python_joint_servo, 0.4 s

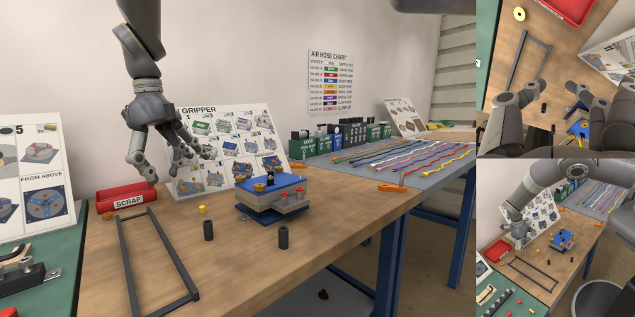R joints -72 64 -34 88 31 51 50, 459 446 113, 1 -3 -100, 72 -69 2, 36, tips 0 -30 176, 30 123 159, 0 29 178, -30 124 158. Torso joints 989. Base. Camera -57 367 241, 96 -19 -22, -21 -98 -6
arm.servo_j([-1.264, 1.113, -0.594, 1.535, 0.544, 0.887, 0.875])
arm.gripper.move(0.036)
arm.move_thumb(0.000, -0.030, 0.176)
arm.move_index(0.030, 0.123, 0.159)
arm.move_middle(0.000, 0.029, 0.178)
arm.move_ring(-0.030, 0.124, 0.158)
torso.move(0.989)
base.move(0.000, 0.000, 0.000)

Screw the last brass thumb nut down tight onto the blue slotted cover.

arm.servo_j([-1.295, 1.365, -0.714, 1.096, 0.540, 1.144, 1.403])
arm.move_index(0.030, 0.126, 0.156)
arm.move_middle(0.000, 0.028, 0.178)
arm.move_ring(-0.030, 0.125, 0.158)
